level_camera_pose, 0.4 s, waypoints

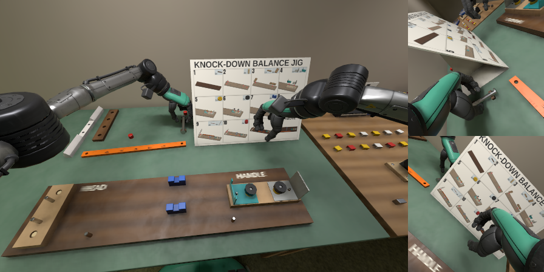R 189 314 324, -1 100 0, -28 -1 96, 30, tips 15 24 124, 24 70 125, 7 69 125, -10 40 66, -21 39 59. L -85 391 475, 0 100 -1, -100 0 -10, 29, tips 15 -25 124, 24 -69 125, 6 -69 125, -10 -40 66, -21 -39 60. Base. Head -5 38. Camera 435, 1 72 70, 100 -1 0
R547578331499600500472499596030t500500500i500500500m500500500r500500500l500500500 L479598369500600499400500490029t500500500i500500500m500500500r500500500l500500500 B500500500 E500500

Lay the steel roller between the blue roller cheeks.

R547579331499600500472500596030m500499500 L479598369500600500400500490031t500502500i499499500m500498501l500500501
